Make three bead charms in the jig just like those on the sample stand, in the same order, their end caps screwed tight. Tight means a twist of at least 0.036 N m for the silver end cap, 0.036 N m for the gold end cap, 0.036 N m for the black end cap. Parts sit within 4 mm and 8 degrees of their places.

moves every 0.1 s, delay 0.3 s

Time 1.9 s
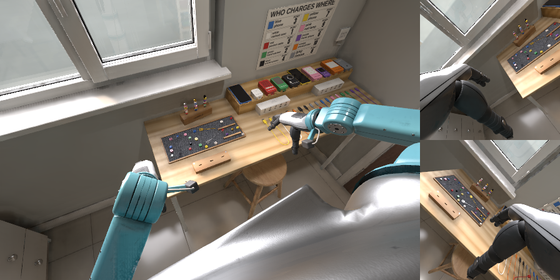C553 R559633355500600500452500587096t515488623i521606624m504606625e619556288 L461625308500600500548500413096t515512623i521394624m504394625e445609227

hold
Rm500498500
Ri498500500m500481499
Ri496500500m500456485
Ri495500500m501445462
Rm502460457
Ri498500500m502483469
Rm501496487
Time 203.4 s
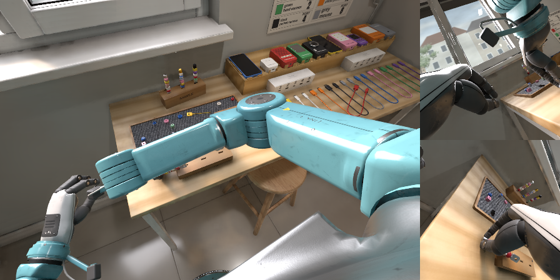C553 R465625317517599502489500599000t515536625i516557626m506544567e528573319 L430614301511559580517578440002t515462624i521445625m504444625e422602177

hold
R500499500m500501498
R501498500
R501496500
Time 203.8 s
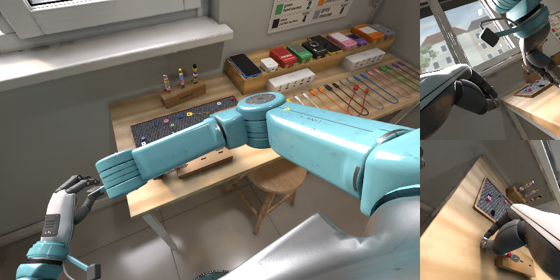C553 R465625317517599502489500599000t515536625i516557626m506544564e528573319 L430614301511559580517578440002t515462624i521445625m504444625e422602177

R500495500
R500494500
R500494500
R500494500e498494503
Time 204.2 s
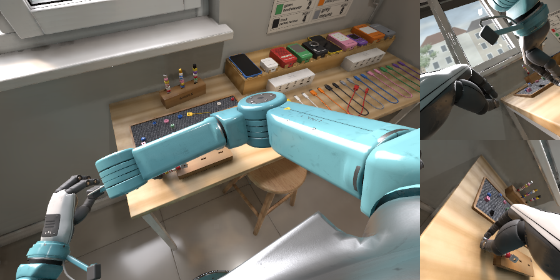C553 R466624317517599502489500599000t515536625i516557626m506545563e528573319 L430614301511559580517578440002t515462624i521445625m504444625e422602177

R500495500
hold
hold
hold
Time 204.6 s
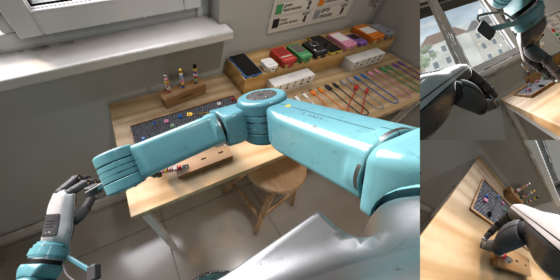C553 R466622317517599502489500599000t515536625i516557626m506545563e528571320 L430614301511559580517578440002t515462624i521445625m504444625e422602177

hold
hold
hold
hold
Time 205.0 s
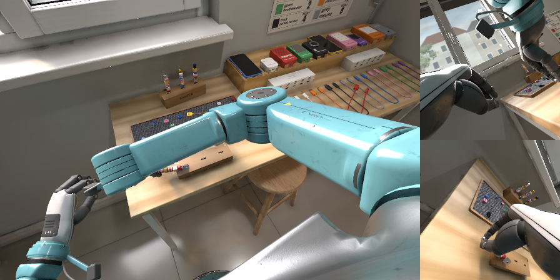C553 R466621317517599502489500599000t515536625i516557626m506545563e527570320 L430614301511559580517578440002t515462624i521445625m504444625e422602177

Ri501495498
Ri501495498
Rt500492501i499508501m500498512e498495501
R500499499t499487501i498513501
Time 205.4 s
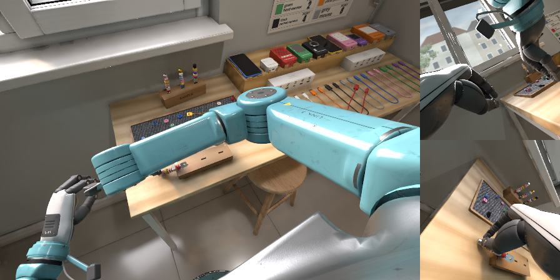C553 R466621317517599502489500599000t516541623i517552625m506545563e527570320 L430614301511559580517578440002t515462624i521445625m504444625e422602177

R501499499e499492504
R504500499500498500500m500500502
R506501500500496500500e505493506
R507504500500495499500i500501500
R506505500
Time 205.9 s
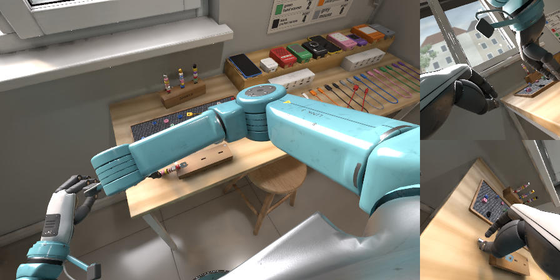C553 R466621317517599502489500599007t515531624i515563625m506543574e527569321 L430615301511559580517578440002t515462624i521445625m504444625e422602177

R504506500500498500500
R502506500m500501500
R500504500
R499502500
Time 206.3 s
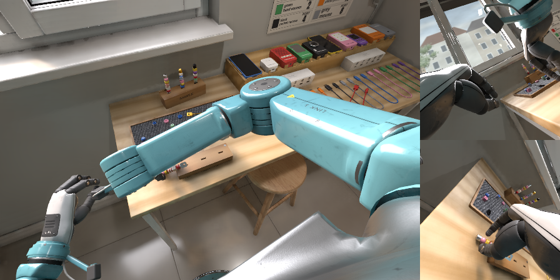C553 R468622317517598503484500599011t515528624i515565626m506543574e529567323 L430614301511559580517578440002t515462624i521445625m504444625e422602177

R499501500
hold
hold
Rt500501500i500498500
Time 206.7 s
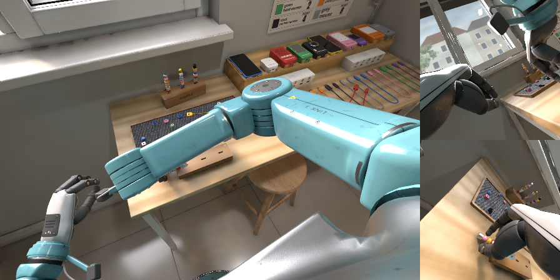C553 R469624317517598503483500599011t515528624i515565626m506544574e530568323 L430614301511559580517578440002t515462624i521445625m504444625e422602177

Rt500505500i500494500
hold
Rt501504500i501494500
Rt501504500i501494500
Rt500504500
Rt500503499i500496498
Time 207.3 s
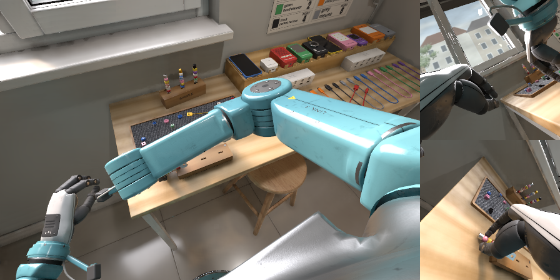C553 R469624317517598503483500599006t515532624i515561626m506544574e530568323 L430614301511559580517578440002t515462624i521445625m504444625e422602177

Rt500506498i501493497m500500497
Rt501506498
Rt501508498i501493498m500500497
Rm500500497
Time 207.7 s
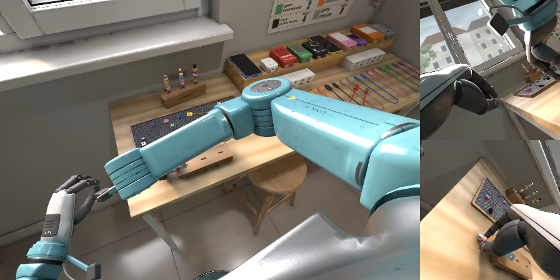C553 R469624317517598503483500599003t515533625i516558626m506544574e530568323 L430614301511559580517578440002t515462624i521445625m504444625e422602177

R500499499m500500497
R499497499
R498495500m500500497
R498493501
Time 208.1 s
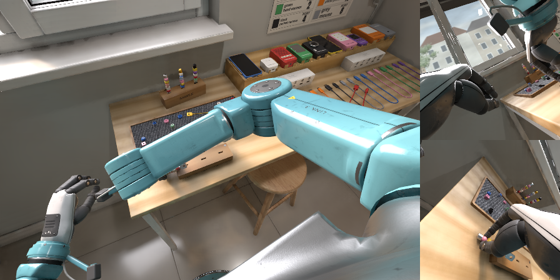C553 R469624317517598503483500599002t515533624i516557626m507544571e530568323 L430614301511559580517578440002t515462624i521445625m504444625e422602177

R498492501
R498492500m500500497
R499492500
R500492500
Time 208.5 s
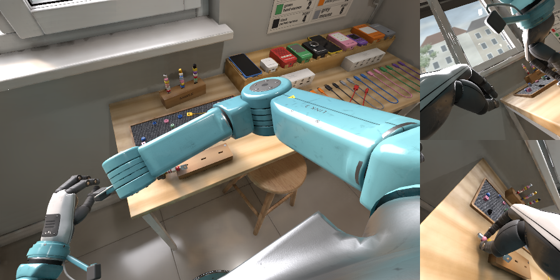C553 R468623317517598503483500599002t515534624i516557626m507544568e530567323 L430614301511559580517578440002t515462624i521445625m504444625e422602177

R500494500e498493502
R500496500
R499497500
Re498496501
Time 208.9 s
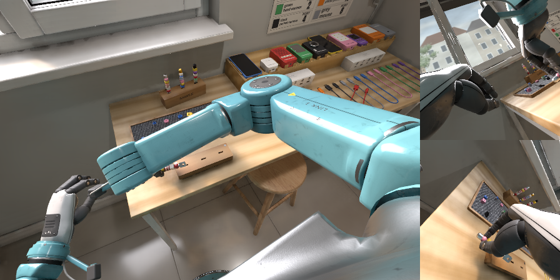C553 R468619317517599503483500599002t515534624i516557626m507544564e529566323 L430614301511559580517578440002t515462624i521445625m504444625e422602177

hold
hold
hold
hold
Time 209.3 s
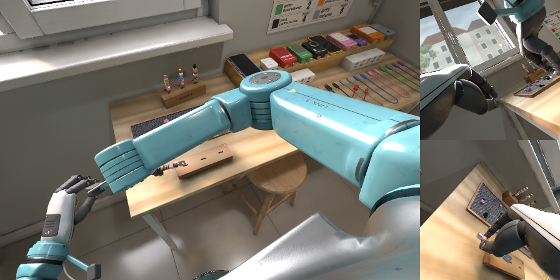C553 R467618317517598503483500599002t515534624i516557626m507544564e528564324 L430614302511559580517578440002t515462624i521445625m504444625e422602177

Re496488504
Re491472507
Re488462507
Re486459504
Re484459501
